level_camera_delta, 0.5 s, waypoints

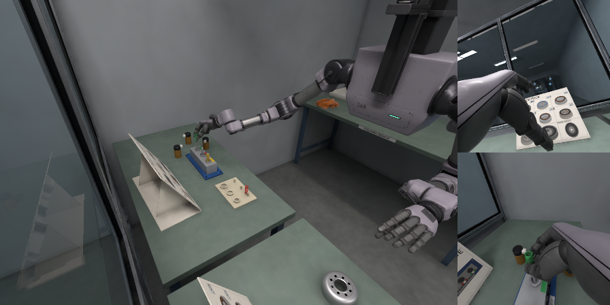R -184 633 1153, -59 74 -32, -52 -4 85, 9, tips 16 32 124, 21 57 125, 5 54 125, -12 43 55, -28 40 51. L 406 506 389, -79 58 -21, 41 75 51, 96, tips 15 12 123, 26 -105 124, 5 -106 125, -16 -106 122, -40 -102 103. Base. Camera 786, 0 54 84, 100 0 0

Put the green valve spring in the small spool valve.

R501502501503500498491t502510497i499492497m500496498r500500500l500500500
